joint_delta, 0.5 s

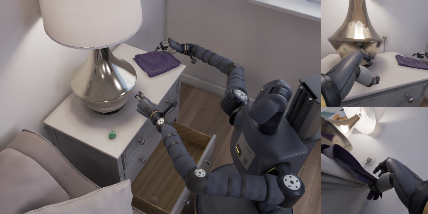R joints 120 126 -114 58 9 60 70, 261 -799 758, 93 -12 -35, 35 -4 94, 18, tips 15 24 125, 15 71 125, 6 44 75, -10 41 66, -22 39 59. L joints 97 -16 -98 72 36 -11 108, 428 -404 809, -25 -76 -60, -69 58 -44, 58, tips 11 -22 124, 22 -104 125, 4 -87 125, -10 -43 56, -22 -42 51. Torso joints 373. Camera 692 661 2007, -19 -63 -75, -96 28 1

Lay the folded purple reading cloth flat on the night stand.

R498499502501500499501486t500510500i500490500m500500500r500500500l500500500 L500500500500500500500499t500500500i500499499m500500500r500500500l500500500
